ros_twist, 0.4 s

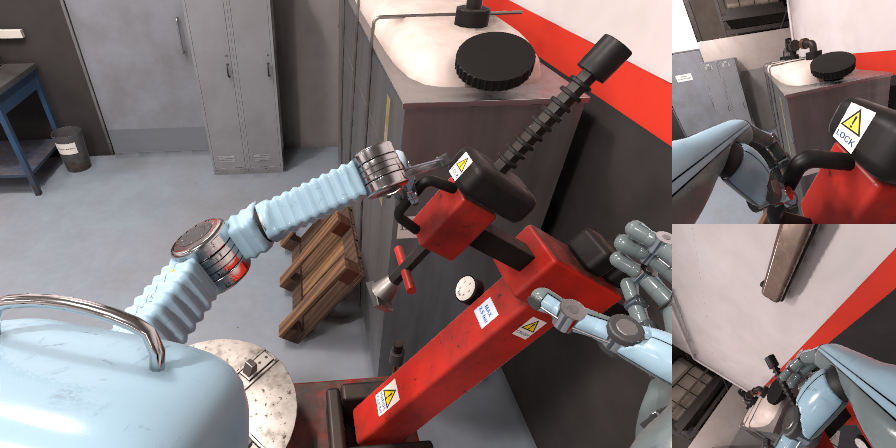R 400 -160 1758, 25 96 15, 97 -25 0, 108, tips 16 23 126, 25 155 127, 7 155 127, -11 156 122, -28 156 103. L 724 195 1521, 35 -34 -88, -70 -71 0, 15, tips 16 -73 126, 25 -104 127, 6 -106 126, -11 -102 122, -28 -102 106. Camera 51 -168 2012, 61 51 -60, 64 -77 0

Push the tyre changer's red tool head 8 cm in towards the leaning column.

right_twist: {linear: {x: 0.000, y: 0.000, z: 0.000}, angular: {x: 0.00, y: 0.00, z: 0.00}}
right_gripper: {position: 0.108}
right_thumb: {thumb_x: 0.000, thumb_y: 0.000, thumb_z: 0.000}
right_index: {index_x: 0.000, index_y: 0.000, index_z: 0.000}
right_middle: {middle_x: 0.000, middle_y: 0.000, middle_z: 0.000}
right_ring: {ring_x: 0.000, ring_y: 0.000, ring_z: 0.000}
right_little: {little_x: 0.000, little_y: 0.000, little_z: 0.000}
left_twist: {linear: {x: 0.026, y: -0.027, z: -0.026}, angular: {x: 0.00, y: 0.00, z: 0.00}}
left_gripper: {position: 0.000}
left_thumb: {thumb_x: 0.000, thumb_y: 0.000, thumb_z: 0.000}
left_index: {index_x: 0.000, index_y: 0.000, index_z: 0.000}
left_middle: {middle_x: 0.000, middle_y: 0.000, middle_z: 0.000}
left_ring: {ring_x: 0.000, ring_y: 0.000, ring_z: 0.000}
left_little: {little_x: 0.000, little_y: 0.000, little_z: 0.000}
